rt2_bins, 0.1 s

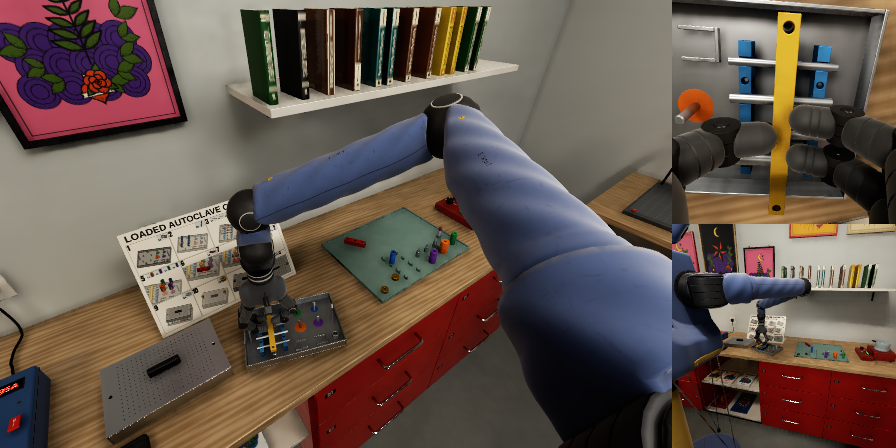R 676 -92 52, 0 2 -100, 14 99 2, 7, tips 0 -17 159, 15 13 160, -15 12 160. Base. Camera 137 -42 754, 73 -34 -59, -42 -91 0

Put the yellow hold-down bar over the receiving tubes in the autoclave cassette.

0 128 128 128 128 128 128 255 128 128 128 128 128 128 128 128 128 128 128 128
